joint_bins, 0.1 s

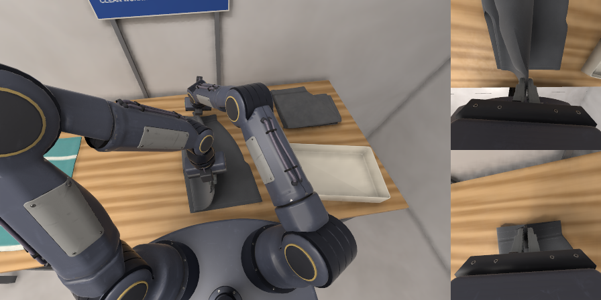R joints -21 79 -9 49 -23 34 35, 710 29 73, 44 10 -89, -1 -99 -12, 8. L joints -40 32 -3 121 -11 39 46, 301 -3 185, -7 -12 -99, -1 -99 12, 5. Torso joints 579. Base. Head -8 58. Camera 42 -9 778, 52 -7 -85, -14 -99 0

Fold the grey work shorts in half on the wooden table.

133 126 133 132 129 122 123 10 124 136 128 126 128 121 132 16 128 128 128 128 128 128
